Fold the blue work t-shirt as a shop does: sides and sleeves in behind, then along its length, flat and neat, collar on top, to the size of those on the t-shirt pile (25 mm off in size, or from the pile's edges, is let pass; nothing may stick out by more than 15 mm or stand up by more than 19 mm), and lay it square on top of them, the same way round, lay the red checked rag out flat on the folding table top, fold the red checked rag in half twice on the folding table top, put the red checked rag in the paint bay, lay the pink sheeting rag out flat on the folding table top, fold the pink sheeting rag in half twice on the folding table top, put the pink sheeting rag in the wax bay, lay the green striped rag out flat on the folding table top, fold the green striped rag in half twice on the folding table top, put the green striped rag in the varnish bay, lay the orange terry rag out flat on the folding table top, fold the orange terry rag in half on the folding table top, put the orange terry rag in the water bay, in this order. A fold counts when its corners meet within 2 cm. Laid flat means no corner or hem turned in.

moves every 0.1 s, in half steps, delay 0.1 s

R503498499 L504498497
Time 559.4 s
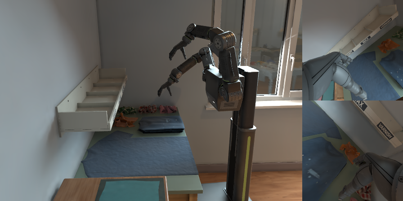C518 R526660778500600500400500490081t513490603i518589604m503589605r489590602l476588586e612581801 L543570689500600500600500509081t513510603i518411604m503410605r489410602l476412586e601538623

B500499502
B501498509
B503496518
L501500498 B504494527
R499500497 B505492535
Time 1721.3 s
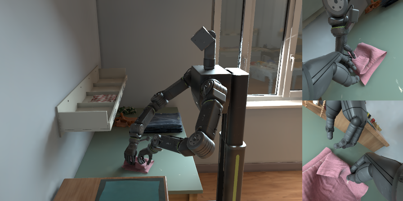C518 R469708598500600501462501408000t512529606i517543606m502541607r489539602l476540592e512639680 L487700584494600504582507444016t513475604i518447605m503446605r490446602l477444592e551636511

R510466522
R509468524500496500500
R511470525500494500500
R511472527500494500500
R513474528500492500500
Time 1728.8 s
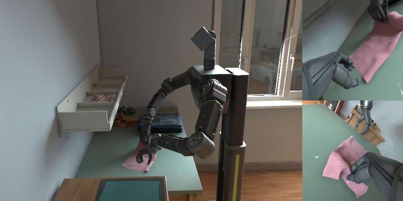C518 R489705653500600500470501404000t512529606i517543606m502541607r489539602l476540592e532627730 L485699585494600503587506451034t512484604i518437605m503437605r490436603l477435592e551638512

R501506498 L475486515498470499500
R501506498 L473486516501466498500
R501506498 L470488517499466497500
R501506498 L470490517499466497500
R501508498 L469490519498466499500
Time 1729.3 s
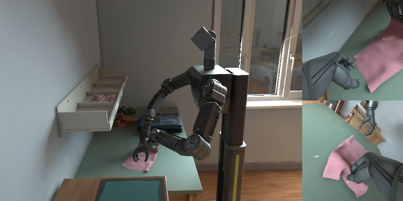C518 R489706653500600500471500404000t512529606i517543606m502541607r489539602l476540592e531628729 L479697588496600501596504472035t512485604i518437605m503437605r490436603l477434592e548644519

R501508498 L469490519498466499500e473524543
R501506498 L467492518498466499500e472522546
R501506498 L467494518498466499500e471522548
R501508498 L467496520500464500500e471522553
R502508496 L464496521500464500500e472522555
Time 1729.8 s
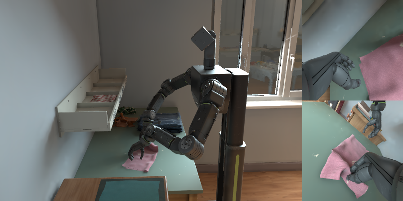C518 R489708653500600500471501404000t512529606i517543606m502541607r489539602l476540592e531629728 L472696592497600500600503497035t512485604i518437605m503437605r490436603l477434592e542649528

R502508496 L464496521501466498500
R502508496 L461496522499466497500
R502508496 L461498522499466497500
R502508496 L459500527501466498500e456500561
R502508496 L460500530501468498500e415448535
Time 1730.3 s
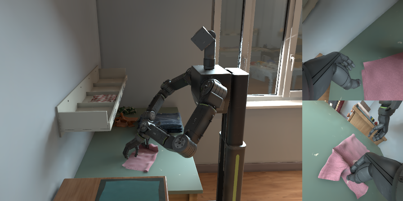C518 R489710652500600500470500404000t512529606i517543606m502541607r489539602l476540592e531630727 L465696596499600500598501519035t512485604i518437605m503437605r490436603l477434592e536652540

R502508496 L461500526501470498500e399418522
R500508496 L465500514498472499500e406412518
R500508496 L473498505500478500500e435436521
L482496505500484500500e460458519
L491496505e478478514
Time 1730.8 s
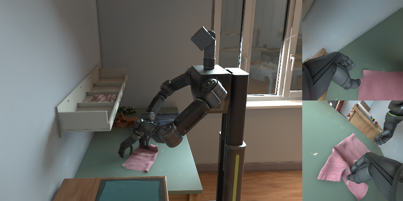C518 R488711652500600500470501404000t512529606i517543606m502541607r490539602l476540592e530631727 L458696600500600500593501537035t512485604i518437605m503437605r490436602l477434592e520638544

hold
L500498500500498500500
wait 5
L504500497
hold
hold
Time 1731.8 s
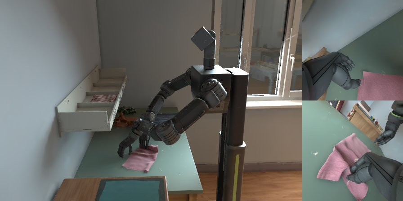C518 R488712651500600500470500404000t512529606i517543606m502541607r490539602l476540592e530631726 L458696600500600500592500539035t512485604i518437605m503437605r490436602l477434592e519637545

hold
R505500504t502515496i500494498 L501498498
R507500510t501507498i500502500m501503499r499507502l498507502
R508500515t501491499i501517501m500517500r499517502l497518502
R509500519t501480499i500526500m501526499r498529500l500528501
R510498522t501477499i500524499m501526500r500523500
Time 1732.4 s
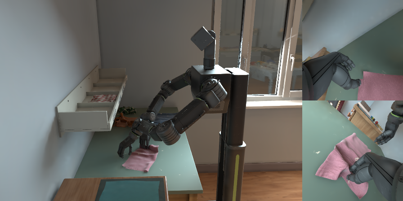C518 R489712654500600500471500404019t513523605i518555607m502555607r488555604l474556594e531630728 L457696600500600500592500539035t512485604i518437605m503437605r490436603l477434592e519637545

R511498525i500516498m501515498r502512499
R511498525t500493500i500506499m500506499r502507499l502505498
R512498526m500502499l501504498
R512498521
R511496518
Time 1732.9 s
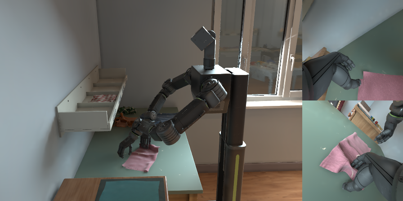C518 R491712659500600500471500404051t513507605i518570605m503571605r490571603l477572592e534629731 L457696600500600500592500539035t512485604i518437605m503437605r490436603l477434592e519637545

R508492515
R506488511l500501500
R504482511
R503476508
R503468508e501480512
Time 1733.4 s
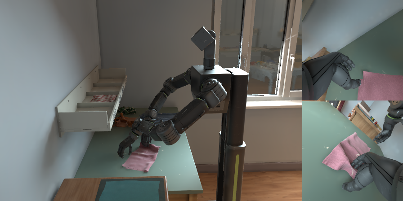C518 R492709662500600500470500404051t513507605i518570605m503571605r490571603l477573592e536626734 L457696600500600500592500539035t512485604i518437605m503437605r490436602l477434592e519637545

R504462506e502476514
R506458507e506474516
R508454506e508474517
R508454506
R505456503
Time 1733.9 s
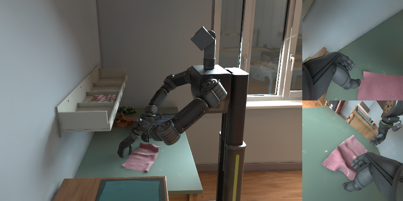C518 R493700664500600500470500404051t513508605i518570605m503571605r490571603l477573592e537621737 L458696600500600500592500539035t512485604i518437605m503437605r490436603l477434592e519637545

R504470502
R503484499
hold
R501496498
hold
hold
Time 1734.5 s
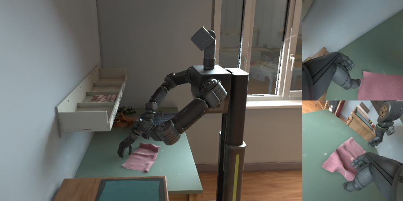C518 R493697664500600500471500404051t513507605i518570605m503571605r490571603l477573592e538619738 L457696600500600500592500539035t512485604i518437605m503437605r490436603l477434592e519637545

hold
R495498497t500501500i500497500m500497500r500497500l500496500
R486498496t500503500i500496500m500495500r500496500l500495500
R476496495
R464494496t500503500
R452492495t500501500
R441492494t500505500i500496500m500498500
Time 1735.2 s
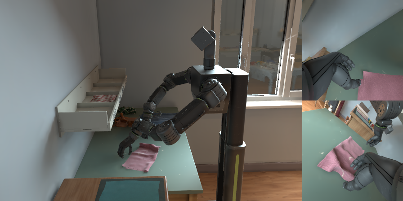C518 R487697663501600500470501404043t513511605i518567605m503566605r490567603l477568592e535620736 L457696600500600500592500539035t512485604i518437605m503437605r490436603l477434592e519637545

R435490494t500500499i500499500m500499500
R432490495t500505499i500498500
R440490496t499500500i500502500m500501500
R449492496
R462494496t500499500
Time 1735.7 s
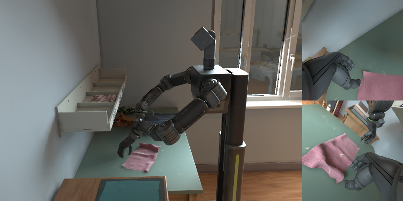C518 R475695663501600500471500404039t513514604i518565605m503565605r490567603l477568592e529622731 L457696600500600500592500539035t512485604i518437605m503437605r490436603l477434592e519637545

R473494496t500499500
R484496497
hold
hold
hold
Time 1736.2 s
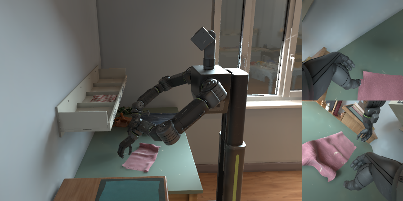C518 R470695662500600500471500404041t512512605i518566605m503566605r490567603l477568592e527622729 L457696600500600500592500539035t512485604i518437605m503437605r490436603l477434592e519637545

hold
R504500502499496502500t500502500i500499500r500497500l500498500
R506502507499492502500t501507500i500497500m500498500
R508506515500488500500t500501500i500499500m500499500
R511508523500482500500t500506500i500497500m500498500
R513512528500478500500t500499500i500499500
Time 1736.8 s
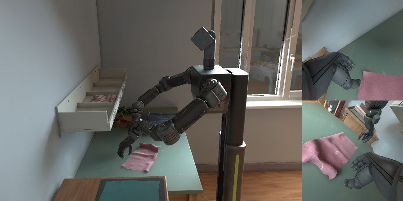C518 R471696665500600500478500402035t513517605i518564605m503564605r490564603l477566592e528623729 L457696600500600500592500539035t512485604i518437605m503437605r490436603l477434592e519637545

R516512532500472500500t500499500
R516514536500470500500
R518514537500468500500e500500500
R517516539500468500500e499502497
R515516538500470500500
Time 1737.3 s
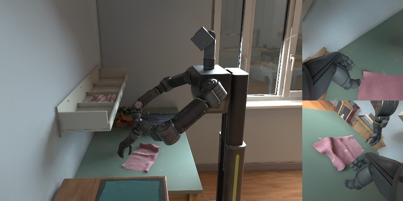C518 R473699672500600500497500400036t513515605i518563605m503564605r490564603l476566592e529624730 L457696600500600500592500539035t512485604i518437605m503437605r490436603l477434592e519637545

R514514535500472500500
R512512530500476500500
R511510523502480501500
R508508515502486501500
R506504507
